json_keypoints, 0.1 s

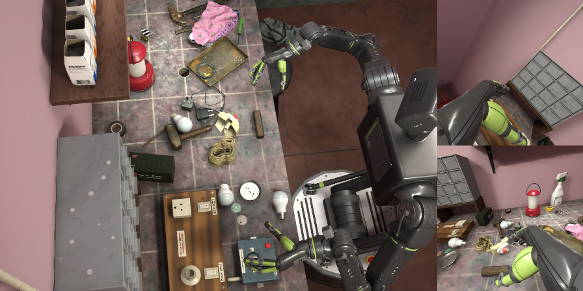R 373 -332 927, 25 66 -70, 95 -30 6, 85, tips 15 -3 125, 21 95 127, 4 99 126, -12 99 122, -28 99 105. L 504 249 1046, 77 -59 -24, -60 -80 3, 96, tips 15 12 123, 21 -106 124, 4 -106 125, -13 -107 122, -28 -104 102. Camera 688 582 2425, -7 -42 -90, -99 11 2
{"right": {"points": [342.6, -412.0, 1011.2, 322.9, -316.6, 923.6, 423.1, -348.4, 929.7], "thumb": [15.2, -3.2, 125.1], "index": [20.9, 94.7, 127.4], "middle": [4.0, 99.5, 125.7], "ring": [-12.4, 98.7, 121.7], "little": [-28.1, 98.6, 105.2]}, "left": {"points": [412.0, 319.5, 1074.7, 469.4, 202.3, 1047.6, 539.4, 294.7, 1044.6], "thumb": [15.0, 12.0, 123.1], "index": [21.1, -105.7, 124.2], "middle": [4.0, -106.2, 125.3], "ring": [-12.6, -106.9, 121.5], "little": [-28.2, -104.4, 102.2]}}

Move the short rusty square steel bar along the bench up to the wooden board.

{"right": {"points": [357.5, -398.1, 992.2, 329.1, -314.1, 896.2, 430.3, -332.5, 905.8], "thumb": [15.1, -2.4, 124.4], "index": [21.1, 99.4, 125.5], "middle": [4.0, 95.5, 124.7], "ring": [-12.4, 96.3, 121.7], "little": [-28.1, 99.8, 105.1]}, "left": {"points": [411.9, 320.4, 1074.8, 469.5, 203.3, 1047.8, 539.4, 295.8, 1044.7]}}
